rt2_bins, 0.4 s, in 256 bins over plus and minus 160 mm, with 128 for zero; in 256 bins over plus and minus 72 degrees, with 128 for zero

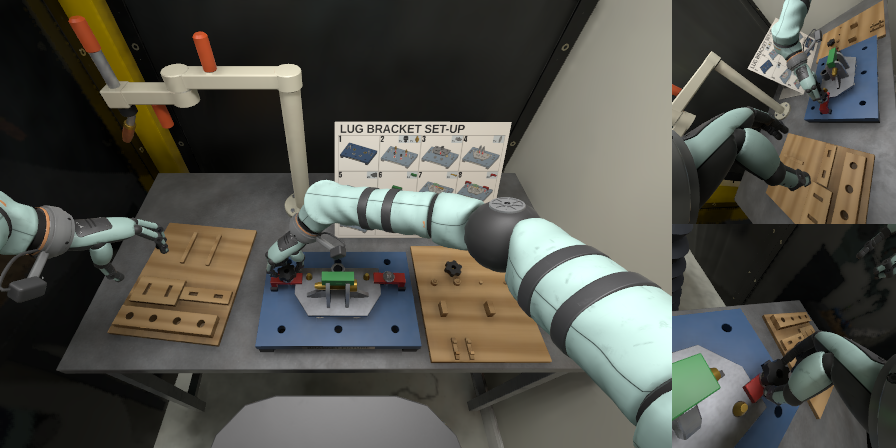R 421 109 100, 0 0 -100, -29 96 0, 22, tips 13 16 104, 13 64 105, 5 37 63. L 347 318 262, -1 -1 -100, -77 64 0, 60, tips 13 -3 104, 20 -75 105, 5 -76 105. Base. Head 0 50. Camera 83 3 690, 62 0 -78, 0 -100 0

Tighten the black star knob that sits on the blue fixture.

0 128 128 128 128 128 122 245 131 156 115 133 97 114 128 128 126 128 128 128 128 128 128 66 128 128 128 128 128 128 128 128 128 128 128 128 128 128
